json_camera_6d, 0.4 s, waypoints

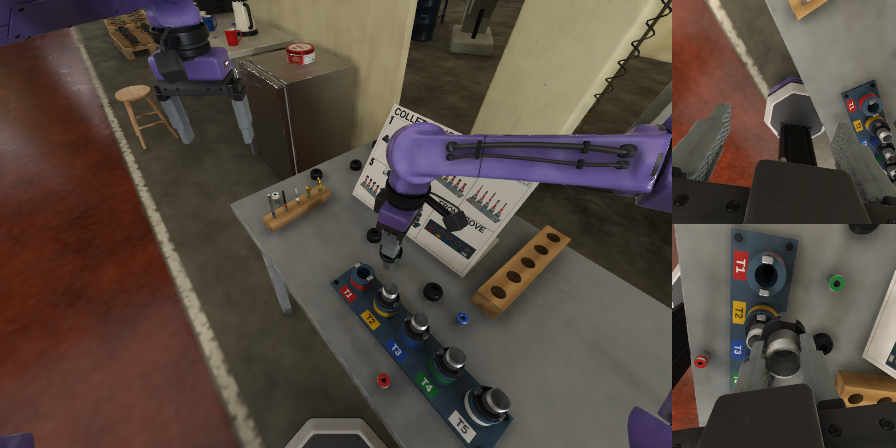R 114 39 530, 0 66 75, 55 -63 55, 29. L -203 -155 458, 0 66 75, 100 0 0, 94. Base. Head 0 49. Camera 1474, 0 -66 -75
{"right": {"position": [0.114, 0.039, 0.530], "rotation": [-0.838, -0.406, 0.366, 0.546, -0.628, 0.554], "gripper": 0.029}, "left": {"position": [-0.203, -0.155, 0.458], "rotation": [-0.004, -0.749, 0.663, 1.000, -0.005, 0.001], "gripper": 0.094}, "base": [0.000, 0.000, 0.000], "head": [-0.001, 0.849]}

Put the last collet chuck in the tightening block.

{"right": {"position": [0.065, 0.039, 0.552], "rotation": [-0.876, -0.363, 0.317, 0.483, -0.657, 0.579], "gripper": 0.019}, "left": {"position": [-0.203, -0.155, 0.458], "rotation": [-0.004, -0.749, 0.662, 1.000, -0.005, 0.001], "gripper": 0.094}, "base": [0.000, 0.000, 0.000], "head": [-0.002, 0.849]}
